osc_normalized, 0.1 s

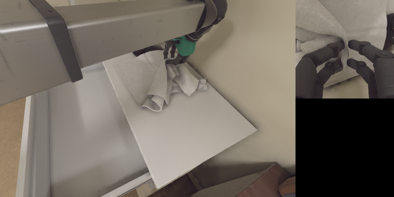R 417 -959 288, 44 0 -90, 90 5 44, 2, tips 18 -5 147, 18 13 147, -18 11 147, -18 -8 147. Camera 13 -608 602, 55 -37 -75, -43 -89 12

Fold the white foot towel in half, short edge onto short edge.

[0.123, 0.005, -0.004, -0.003, 0.011, 0.000, 1.00, 0.000, 0.000, 0.000, 0.000, 0.000, 0.000, 0.000, 0.000, 0.000, 0.000, 0.000, 0.000]
